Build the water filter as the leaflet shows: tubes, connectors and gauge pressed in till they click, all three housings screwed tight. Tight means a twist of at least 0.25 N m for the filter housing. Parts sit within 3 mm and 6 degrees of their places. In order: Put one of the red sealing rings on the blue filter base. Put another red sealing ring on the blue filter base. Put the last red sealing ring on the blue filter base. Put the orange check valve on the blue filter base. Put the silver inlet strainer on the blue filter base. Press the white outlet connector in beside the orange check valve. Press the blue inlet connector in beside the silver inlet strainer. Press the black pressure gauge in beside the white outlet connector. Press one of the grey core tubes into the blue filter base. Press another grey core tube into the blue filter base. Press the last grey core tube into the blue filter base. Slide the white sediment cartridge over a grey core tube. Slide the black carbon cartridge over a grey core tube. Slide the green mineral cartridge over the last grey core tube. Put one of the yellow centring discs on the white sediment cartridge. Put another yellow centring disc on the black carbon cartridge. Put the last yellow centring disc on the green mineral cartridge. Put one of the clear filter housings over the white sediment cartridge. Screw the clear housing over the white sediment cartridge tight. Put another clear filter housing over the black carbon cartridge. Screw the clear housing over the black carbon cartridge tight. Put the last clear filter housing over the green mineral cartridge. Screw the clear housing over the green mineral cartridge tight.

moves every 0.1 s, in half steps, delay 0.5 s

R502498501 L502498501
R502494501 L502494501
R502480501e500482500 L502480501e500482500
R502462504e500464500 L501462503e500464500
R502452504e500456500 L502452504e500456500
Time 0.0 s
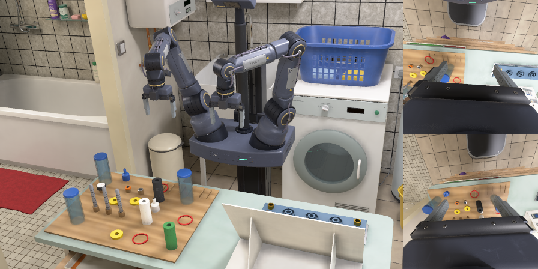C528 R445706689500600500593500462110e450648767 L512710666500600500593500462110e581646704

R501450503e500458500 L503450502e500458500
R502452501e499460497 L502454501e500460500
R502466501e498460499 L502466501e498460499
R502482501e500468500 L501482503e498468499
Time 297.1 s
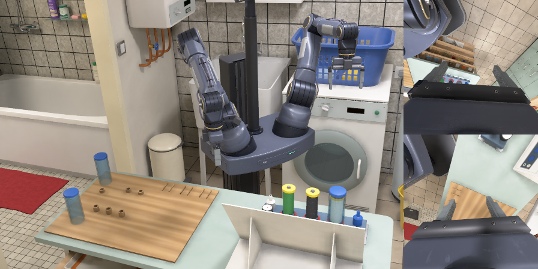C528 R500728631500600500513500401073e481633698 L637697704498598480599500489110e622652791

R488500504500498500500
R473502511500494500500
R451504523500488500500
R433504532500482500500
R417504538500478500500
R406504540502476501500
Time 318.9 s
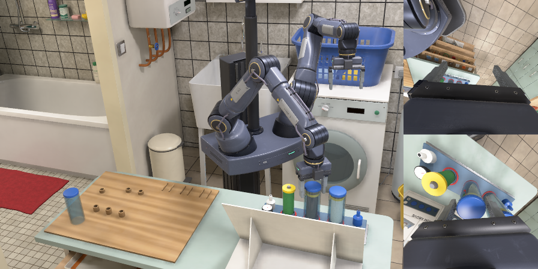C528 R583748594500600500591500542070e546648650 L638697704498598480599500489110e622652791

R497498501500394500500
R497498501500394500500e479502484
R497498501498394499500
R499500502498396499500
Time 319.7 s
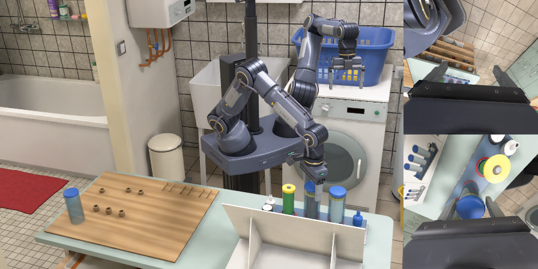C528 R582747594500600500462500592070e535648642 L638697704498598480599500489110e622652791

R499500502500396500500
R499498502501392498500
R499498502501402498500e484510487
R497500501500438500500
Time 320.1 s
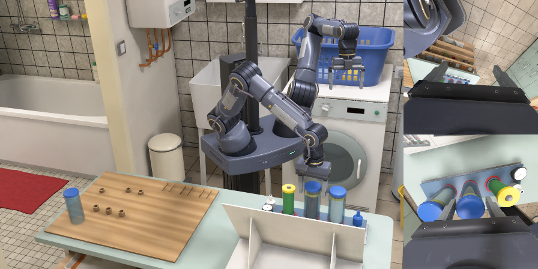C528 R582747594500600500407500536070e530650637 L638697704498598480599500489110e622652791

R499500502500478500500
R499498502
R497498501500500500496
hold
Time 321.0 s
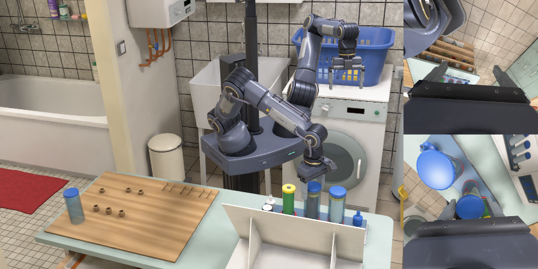C528 R582747594500600500418500442070e524653632 L638697704498598480599500489110e622652791

hold
R497498501500500500496
hold
R497498501500500500496
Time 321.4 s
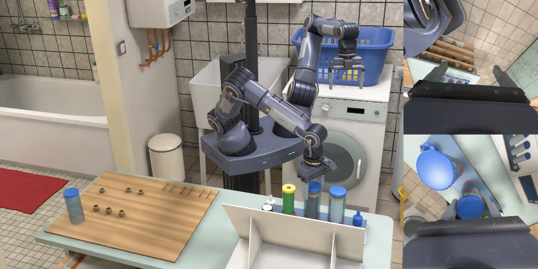C528 R583748594500600500418500442061e524653632 L638697704498598480599500489110e622652791

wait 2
R497498501500546500500
R497498501500592500500
R497498501500608500500
R497498501500608500500
R497498501500608500500
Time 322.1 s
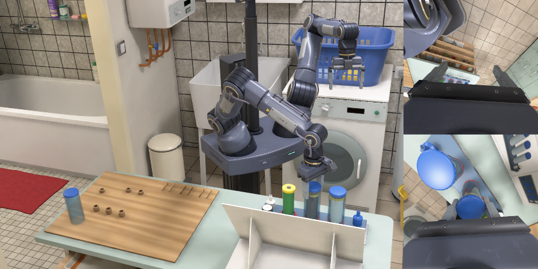C528 R583748594500600500418500442057e524653632 L638697704498598480599500489110e622652791

R497498501500606500500
R497498501500606500500
R497498501500606500500e529490522
R497498501500610500500
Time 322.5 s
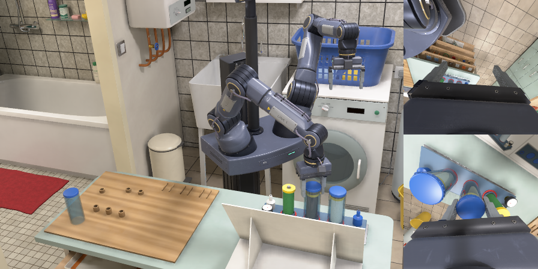C528 R583748594500600500400500493057e527652635 L638697704498598480599500489110e622652791

R497498501500606500500
R497498501500608500500
R497498501500606500500
R496498499500606500500
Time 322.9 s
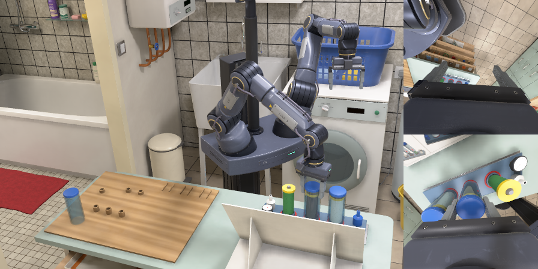C528 R583748594500600500426500568057e531650638 L638697704498598480599500489110e622652791

R496498499502606501500
R494498501502606501500e535502523
R496500502502608501500
R496500502502608501500
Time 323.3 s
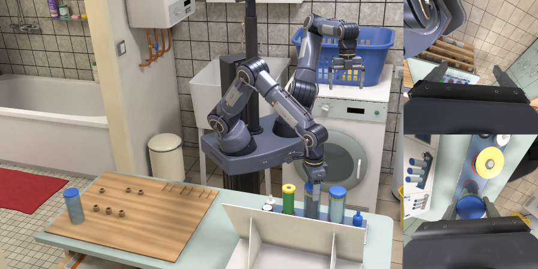C528 R583748594500600500500500600057e537648643 L638697704498598480599500489110e622652791

R496500502500608500500
R496500502500608500500
R496500502500608500500
R496500502500606500500
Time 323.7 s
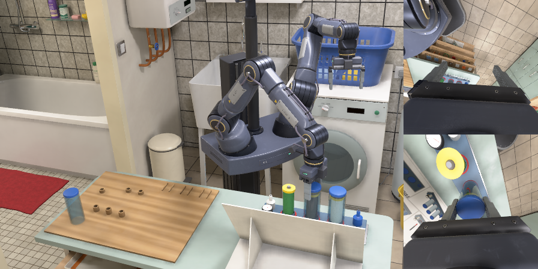C528 R583748594500600500580500561057e546648649 L638697704498598480599500489110e622652791

R496500502500606500500e537514524
R496500502500608500500
R497500501500606500500
R497500501500608500500
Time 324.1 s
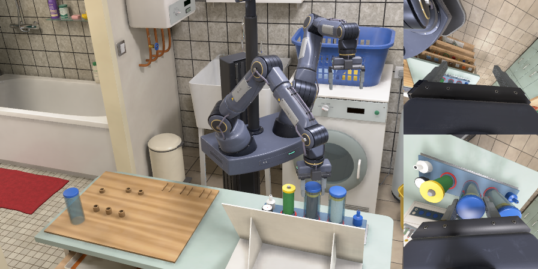C528 R583748594500600500600500493057e551649653 L638697704498598480599500489110e622652791

R497500501502606501500
R496500502502608501500
R496498502502608501500e538526523
R496498502502608501500
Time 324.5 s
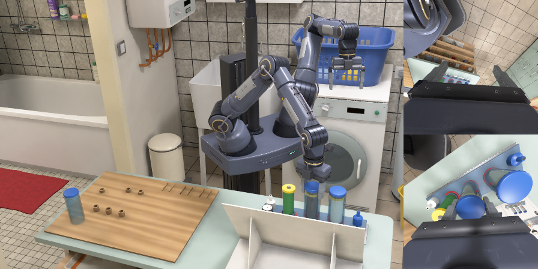C528 R583748594500600500563500422057e558651658 L638697704498598480599500489110e622652791

R496498502502606501500
R496498502502606501500
R496500502502600501500
R496500502500560500500
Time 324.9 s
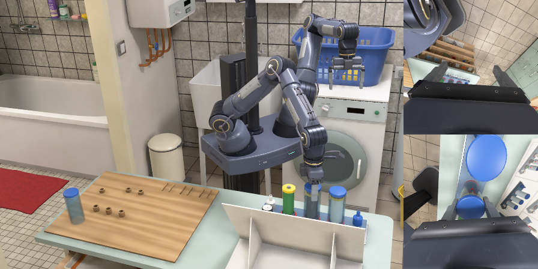C528 R583748594501600500476500403058e567657664 L638697704498598480599500489110e622652791

R496498502500522500500
hold
hold
R496498502500498500514
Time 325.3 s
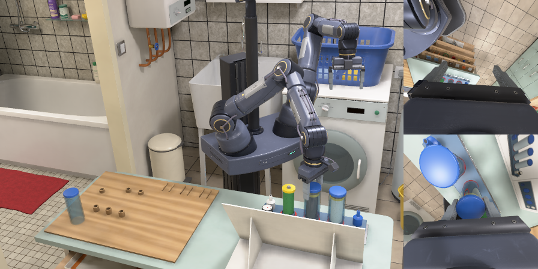C528 R583748594500600500418500443058e572661666 L638697704498598480599500489110e622652792

R496498502500498500512
hold
hold
hold
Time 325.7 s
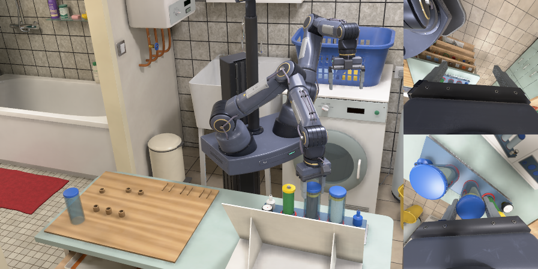C528 R583748594500600500406500467057e574663667 L638697704498598480599500489110e622652792

hold
R498500499500492500500
R498500499500454500500
R499500502500414500500e482482491
R496498502500396500500
R496498502500394500500
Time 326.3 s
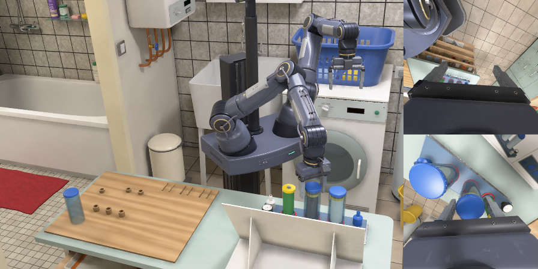C528 R582748594500600500406500467069e573663667 L638697704498598480599500489110e622652791

R497500501500392500500
R497500501501392498500e471480483
R497498501501392498500
R497498501500392500500
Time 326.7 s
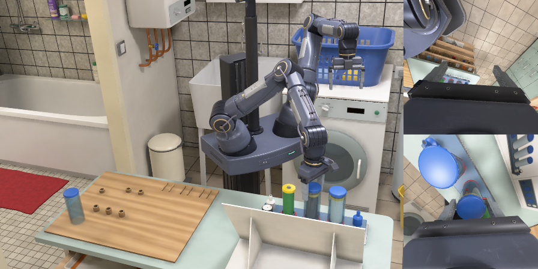C528 R583748594500600500437500423069e570659665 L638697704498598480599500489110e622652791

R497498501498392499500
R497498501500394500500
R497498501500394500500
R497498501501392498500
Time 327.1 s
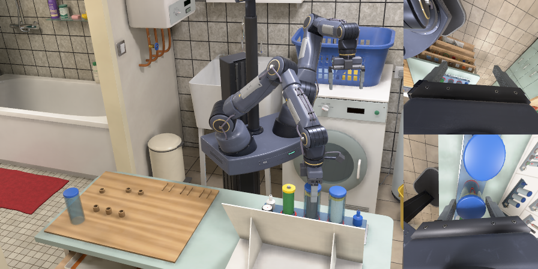C528 R583748594500600501513501401069e563654661 L638697704498598480599500489110e622652791

R497500501500392500500e471492478
R497500501500394500500
R499498502500392500500
R497498501500394500500
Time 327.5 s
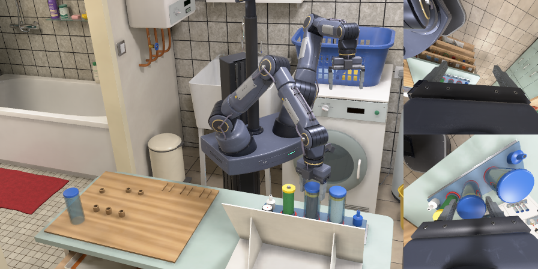C528 R583748594500600500582500442069e555650656 L638697704498598480599500489110e622652791

R497498501500392500500
R497498501501394498500
R499498502501392498500e475498481
R499498502500394500500
